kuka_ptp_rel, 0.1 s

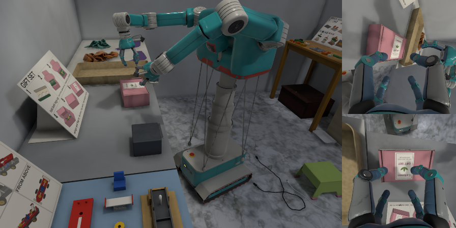R joints 76 43 -55 72 89 -99 11, 545 -206 957, -9 12 -99, 84 54 -1, 66, tips 0 -40 123, 41 0 123, 0 39 123, -40 0 123. L joints 110 32 -131 79 43 34 -71, 545 -10 950, 8 -83 -55, 76 -31 57, 65, tips 0 40 123, 40 0 123, 0 -39 123, -39 0 123. Torso joints 417. Base. Camera 929 914 1365, -43 -73 -54, -87 49 3

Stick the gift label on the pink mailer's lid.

R: PTP_REL {A1 0.09, A2 0.03, A3 0.04, A4 -0.08, A5 0.03, A6 -0.11, A7 -0.06}
R: GRIP(65.9)
L: GRIP(66.1)
